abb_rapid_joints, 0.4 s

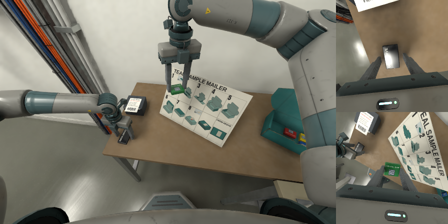R joints 102 23 -81 107 -75 99 -109, 527 -51 316, -1 0 -100, 25 -97 0, 55. L joints 83 48 -107 123 -107 75 -115, 479 228 18, 0 0 -100, -23 -97 0, 80. Torso joints 760. Base. Head -2 50. Camera 133 -2 631, 64 -2 -77, -4 -100 0
T_ROB_R: MoveAbsJ [101.6,23.5,-81.0,107.1,-75.5,99.4,-108.9], vmax, fine, tool0;
T_ROB_R: g_MoveTo 55.0;
T_ROB_L: MoveAbsJ [83.0,47.8,-106.8,123.0,-106.7,74.5,-115.3], vmax, fine, tool0;
T_ROB_L: g_MoveTo 80.2;
Set_torso [760.2];
Set_base [0.0,0.0,0.0];
Set_head [-2.0,50.0];

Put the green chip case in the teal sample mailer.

T_ROB_R: MoveAbsJ [101.9,23.4,-80.8,106.9,-75.2,99.6,-109.0], vmax, fine, tool0;
T_ROB_R: g_MoveTo 49.9;
T_ROB_L: MoveAbsJ [83.8,47.4,-108.3,122.7,-106.8,73.4,-115.1], vmax, fine, tool0;
Set_torso [756.5];
Set_base [0.1,-0.1,0.0];
